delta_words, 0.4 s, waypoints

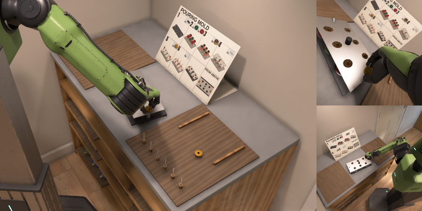R -29 1054 1080, 1 100 0, 61 -1 79, 33, tips 15 22 124, 24 70 126, 6 70 125, -10 40 66. Base. Camera 1120, 1 69 72, 100 -1 0

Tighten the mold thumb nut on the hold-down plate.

R right 0 tipaway 2 ccw 14 tipright 1 close 10t500506500i500493500m500493500r500500500 B500500500
